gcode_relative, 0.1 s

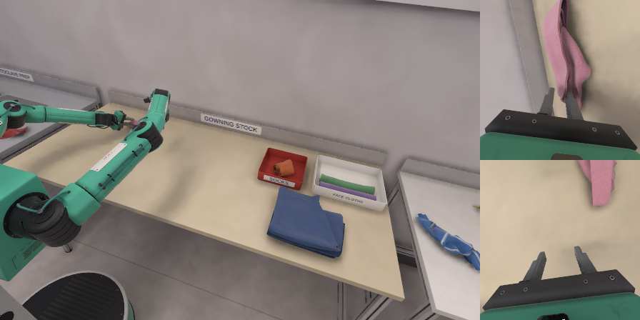R 808 -140 135, 0 20 -98, 100 -1 0, 58. L 936 140 55, 85 -25 -47, -38 35 -86, 23. Base. Camera -225 -852 901, 76 18 -62, 28 -96 7

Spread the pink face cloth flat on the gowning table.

T2 G91 G1 X-0.2 Y-0.2 Z-0.7
